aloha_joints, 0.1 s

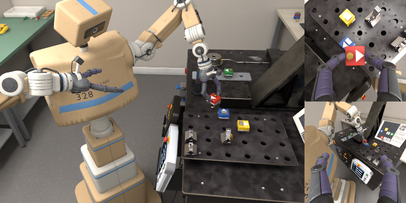R joints 107 42 -66 116 -37 33 -158, 289 -5 1324, -13 92 -37, 99 12 -6, 126, tips 0 -74 146, 0 74 147. L joints 10 125 -12 132 -49 4 -125, 333 477 1071, 42 7 -91, 17 -99 0, 42, tips 0 29 146, 0 -30 147. Torso joints 535. Base. Camera 1044 -246 1827, -69 38 -62, 51 86 -5
[0.175, 2.180, -0.206, 2.312, -0.863, 0.068, -2.187, 0.34, 0.000, 0.029, 0.146, 0.000, -0.030, 0.147, 1.873, 0.738, -1.143, 2.032, -0.648, 0.582, -2.762, 1.00, 0.000, -0.074, 0.146, 0.000, 0.074, 0.147, 0.535, 0.000, 0.000, 0.000]

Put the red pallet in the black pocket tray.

[0.168, 2.146, -0.193, 2.322, -0.830, 0.083, -2.330, 0.22, 0.000, 0.015, 0.142, 0.000, -0.008, 0.140, 1.873, 0.738, -1.143, 2.032, -0.648, 0.582, -2.762, 1.00, 0.000, -0.074, 0.146, 0.000, 0.074, 0.147, 0.535, 0.000, 0.000, 0.000]
